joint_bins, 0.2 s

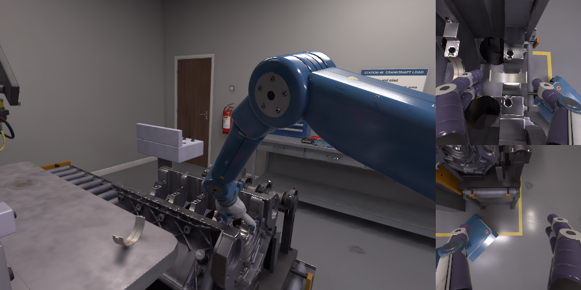R joints 170 20 113 0 -39 36, 538 -233 567, 32 30 -90, 73 -68 3, 126, tips 0 -75 146, 12 74 147, -12 74 147. L joints 120 28 78 33 -32 -9, 667 333 317, 37 -38 -85, -71 -70 1, 84, tips 0 50 146, 12 -51 147, -12 -51 147. Torso joints 845. Camera 62 550 730, 95 -22 -23, -21 -98 5

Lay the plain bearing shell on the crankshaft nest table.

128 128 128 128 128 128 255 128 128 128 128 128 128 128 128 128 119 123 121 138 127 123 133 128 124 127 128 132 128 128 132 128 128
